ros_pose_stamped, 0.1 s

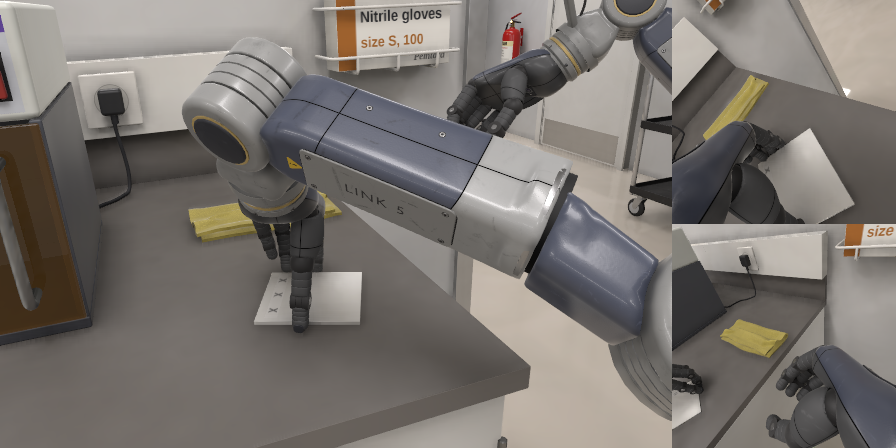R 469 1 114, 25 66 -71, 89 -45 -10, 30, tips 15 25 124, 21 69 125, 4 70 125, -12 70 121, -28 72 109. L 575 250 13, 1 -2 -100, -38 93 -3, 96, tips 14 10 123, 20 -101 126, 4 -101 125, -12 -96 121, -27 -97 106. Camera 333 671 277, 41 -83 -38, -91 -42 -4
right_pose: {position: {x: 0.4688, y: 0.0011, z: 0.1139}, orientation: {x: -0.796, y: -0.468, z: -0.300, w: 0.239}}
right_gripper: {position: 0.0297}
right_thumb: {thumb_x: 0.0150, thumb_y: 0.0249, thumb_z: 0.1240}
right_index: {index_x: 0.0209, index_y: 0.0695, index_z: 0.1251}
right_middle: {middle_x: 0.0042, middle_y: 0.0698, middle_z: 0.1253}
right_ring: {ring_x: -0.0122, ring_y: 0.0702, ring_z: 0.1214}
right_little: {little_x: -0.0279, little_y: 0.0716, little_z: 0.1089}
left_pose: {position: {x: 0.5751, y: 0.2501, z: 0.0125}, orientation: {x: -0.192, y: 0.981, z: -0.012, w: 0.004}}
left_gripper: {position: 0.0960}
left_thumb: {thumb_x: 0.0143, thumb_y: 0.0103, thumb_z: 0.1233}
left_index: {index_x: 0.0202, index_y: -0.1010, index_z: 0.1257}
left_middle: {middle_x: 0.0038, middle_y: -0.1008, middle_z: 0.1247}
left_ring: {ring_x: -0.0122, ring_y: -0.0960, ring_z: 0.1214}
left_little: {little_x: -0.0273, little_y: -0.0967, little_z: 0.1061}

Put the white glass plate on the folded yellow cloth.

right_pose: {position: {x: 0.4680, y: 0.0009, z: 0.1056}, orientation: {x: -0.811, y: -0.412, z: -0.295, w: 0.292}}
right_gripper: {position: 0.0301}
right_thumb: {thumb_x: 0.0151, thumb_y: 0.0246, thumb_z: 0.1240}
right_index: {index_x: 0.0217, index_y: 0.0695, index_z: 0.1251}
right_middle: {middle_x: 0.0039, middle_y: 0.0695, middle_z: 0.1253}
right_little: {little_x: -0.0279, little_y: 0.0715, little_z: 0.1088}
left_pose: {position: {x: 0.5562, y: 0.2256, z: 0.0108}, orientation: {x: -0.257, y: 0.966, z: -0.012, w: 0.004}}
left_gripper: {position: 0.0812}
left_thumb: {thumb_x: 0.0154, thumb_y: 0.0072, thumb_z: 0.1242}
left_index: {index_x: 0.0202, index_y: -0.1018, index_z: 0.1254}
left_middle: {middle_x: 0.0041, middle_y: -0.0999, middle_z: 0.1249}
left_ring: {ring_x: -0.0123, ring_y: -0.0958, ring_z: 0.1214}
left_little: {little_x: -0.0273, little_y: -0.0968, little_z: 0.1067}
